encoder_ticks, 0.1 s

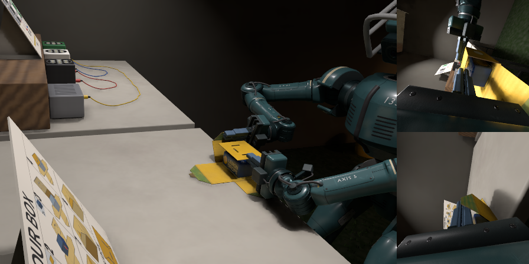R joints 75 43 -95 125 -18 -84 -14, 542 -129 79, 100 0 0, 0 -33 -94, 0. L joints 98 30 -127 77 39 56 143, 539 5 65, 0 -100 0, -1 0 -100, 0. Torso joints 255. Base. Camera 1059 760 474, -40 -85 -36, -92 39 9
2904,2532,965,3471,1841,1095,1894,0,3166,2388,604,2924,2494,2682,3680,0,255,0,0,2048

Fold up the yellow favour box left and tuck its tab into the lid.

2892,2535,979,3471,1840,1100,1926,2,3166,2387,603,2922,2493,2682,3679,1,255,0,0,2048
